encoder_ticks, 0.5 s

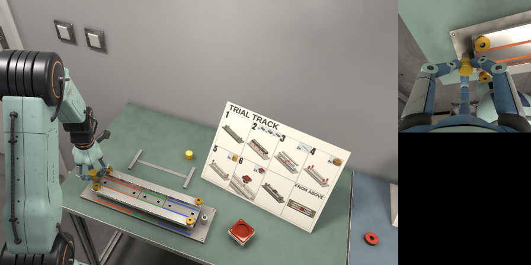R joints -22 24 124 -4 28 158, 362 152 72, 0 0 -100, -68 -73 0, 21, tips 0 -17 145, 18 10 146, -16 9 146. Torso joints 312. Base. Camera -194 -376 1011, 67 20 -71, 34 -94 6
1795,2317,3463,2007,2362,3849,21,0,-17,145,18,10,146,-16,9,146,312,0,0,2048

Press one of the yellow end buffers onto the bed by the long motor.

1796,2324,3464,2006,2353,3850,6,0,3,134,-11,-4,127,11,-5,128,312,0,0,2048
